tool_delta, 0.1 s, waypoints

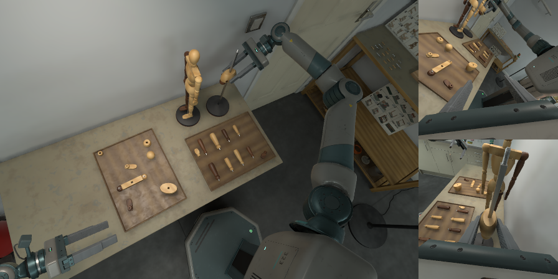R 195 752 591, -68 63 -37, -49 -2 87, 46. L -224 793 -46, 83 39 40, 53 -76 -37, 94. Base. Camera 1028, 13 93 35, 99 -14 0

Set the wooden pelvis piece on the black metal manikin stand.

R499500501501499500515 L501499500499501499500 B500500500
